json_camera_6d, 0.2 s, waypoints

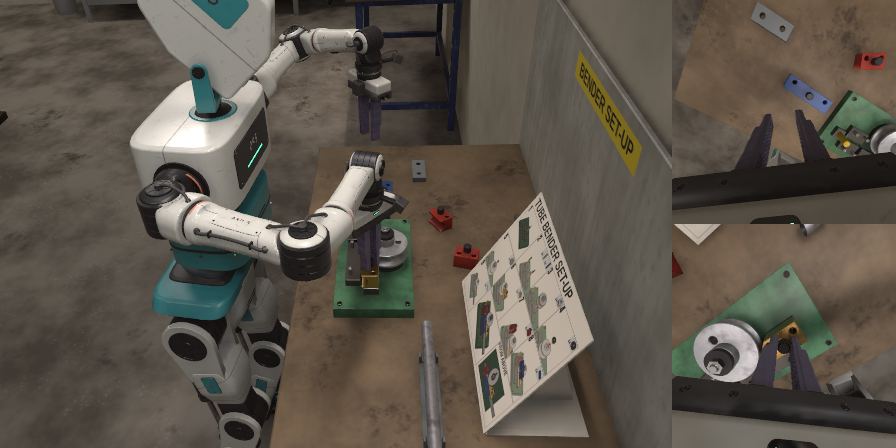R 78 87 1426, 6 80 60, -72 45 -52, 18. L 93 -250 1696, 5 80 60, 57 47 -68, 36. Base. Camera 1038, -6 -79 -60
{"right": {"position": [0.078, 0.087, 1.426], "rotation": [0.687, 0.403, -0.604, -0.724, 0.452, -0.522], "gripper": 0.018}, "left": {"position": [0.093, -0.250, 1.696], "rotation": [0.823, -0.375, 0.427, 0.566, 0.473, -0.675], "gripper": 0.036}, "base": [0.000, 0.000, 0.000]}

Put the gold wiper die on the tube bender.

{"right": {"position": [0.076, 0.074, 1.418], "rotation": [0.688, 0.410, -0.599, -0.724, 0.449, -0.524], "gripper": 0.030}, "left": {"position": [0.118, -0.225, 1.675], "rotation": [0.780, -0.411, 0.472, 0.623, 0.445, -0.643], "gripper": 0.039}, "base": [0.000, 0.000, 0.000]}
